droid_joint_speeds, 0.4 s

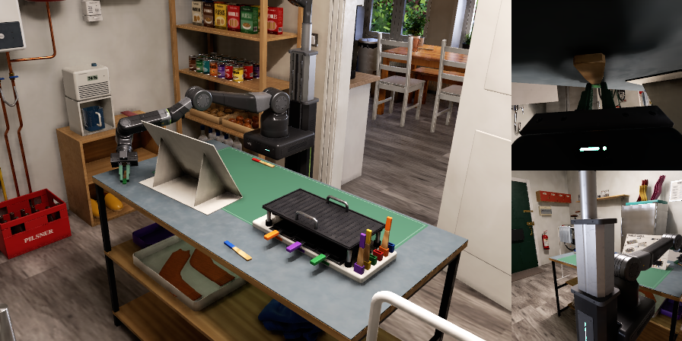R joints 13 87 7 54 70 99, 917 -59 17, 46 68 -57, -82 57 0, 15. Torso joints 445. Base. Camera 1830 1642 875, -65 -65 -40, -71 70 1

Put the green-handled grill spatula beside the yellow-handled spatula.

[0.06, -0.47, 0.64, 0.06, 0.03, -0.26, 0.93, 0.000, 0.000, 0.000, 0.000]
